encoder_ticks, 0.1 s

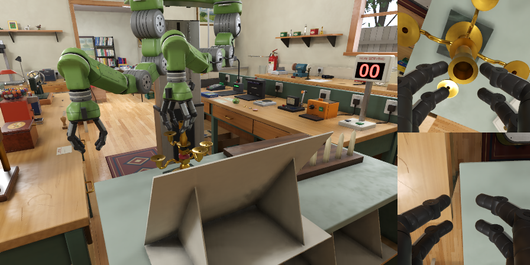R joints 47 -11 70 55 119 149 -18, 372 -509 1030, 0 0 -100, 0 100 0, 29, tips 18 -23 147, 18 22 147, -18 22 147, -18 -22 147. L joints -49 33 43 31 52 -137 -51, 453 -230 1072, -1 1 -100, 88 47 -1, 36, tips 18 26 146, 18 -26 147, -18 -26 147, -18 26 147. Torso joints 826. Base. Camera 1176 -513 1321, -85 42 -33, 45 89 -2
2580,1918,2842,2674,3397,3748,1842,29,18,-23,147,18,22,147,-18,22,147,-18,-22,147,1492,2427,2532,2402,2640,489,1466,36,18,26,146,18,-26,147,-18,-26,147,-18,26,147,826,0,0,2048

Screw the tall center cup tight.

2581,1917,2843,2674,3397,3748,1841,30,18,-23,146,18,23,147,-18,23,147,-18,-23,147,1503,2405,2595,2345,2609,533,1754,36,18,26,146,18,-26,147,-18,-26,147,-18,26,147,826,0,0,2048
